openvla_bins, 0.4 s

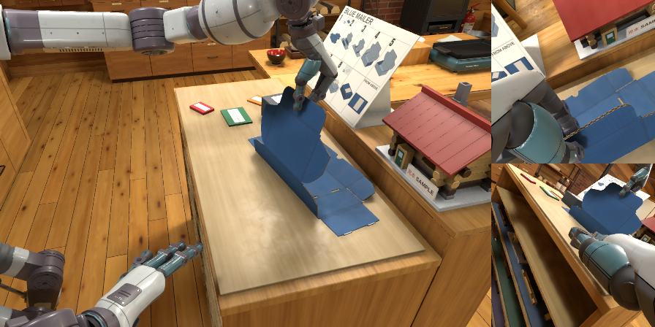R -161 270 643, 15 62 77, 45 -73 51, 35, tips 72 128 92, 38 177 120, 6 190 126. L 142 -146 876, -34 85 39, -84 -9 -54, 0, tips 22 -46 153, 30 -65 154, 6 -66 154. Base. Camera 1388, -1 -82 -57

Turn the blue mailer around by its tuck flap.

128 128 128 128 128 128 76 128 128 128 128 128 128 128 128 128 128 126 127 128 128 128 0 128 126 128 128 130 127 128 129 128 128 128 128
